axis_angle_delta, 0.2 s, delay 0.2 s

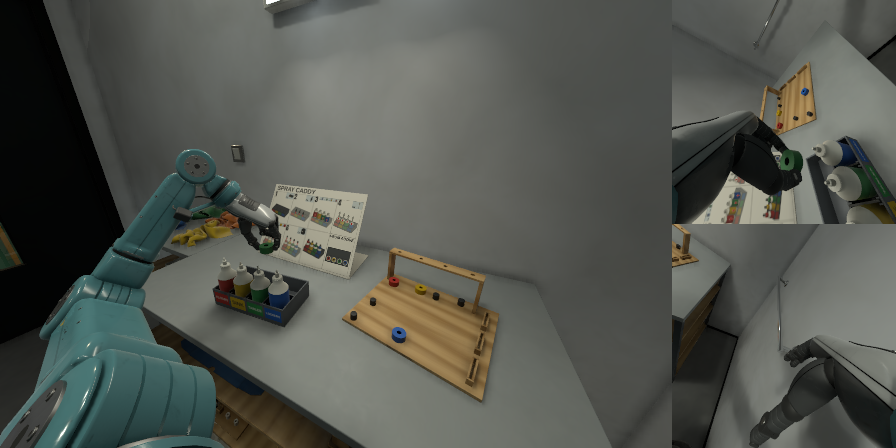R 332 -413 311, 0 0 -100, 100 0 0, 96, tips 15 -12 123, 21 106 124, 4 106 125. L 324 585 205, 20 24 -95, -79 61 -1, 15, tips 15 -26 124, 15 -67 125, 6 -44 63. Base. Head 55 21. Camera 178 76 452, 53 77 -35, 82 -57 0

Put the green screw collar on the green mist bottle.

right position: 0.0 0.0 0.0; thumb: 0.0 0.0 0.0; index: 0.0 0.0 0.0; middle: 0.0 0.0 0.0
left position: -2.4 1.9 -3.6; rotation: 0.36 0.84 0.41 0.5; gripper: 0.0; thumb: 0.0 -0.5 -0.1; index: 0.0 0.6 -0.1; middle: 0.0 -0.1 0.0
base: 0.0 0.0 0.0
head: -0.1 0.0
